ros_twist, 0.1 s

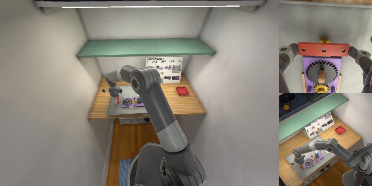R 513 480 64, 0 2 -100, 97 23 1, 97, tips 0 -64 176, 30 96 176, 0 55 178, -30 95 176. Base. Camera 16 171 786, 65 12 -75, 18 -98 0

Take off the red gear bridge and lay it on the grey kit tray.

twist: {linear: {x: 0.007, y: -0.006, z: -0.065}, angular: {x: 0.09, y: -0.02, z: 0.00}}
gripper: {position: 0.081}
thumb: {thumb_x: 0.000, thumb_y: 0.000, thumb_z: 0.000}
index: {index_x: 0.000, index_y: 0.000, index_z: 0.000}
middle: {middle_x: 0.000, middle_y: 0.000, middle_z: 0.000}
ring: {ring_x: 0.000, ring_y: 0.000, ring_z: 0.000}
cmd_vel: {linear: {x: 0.000, y: 0.000}, angular: {z: 0.00}}
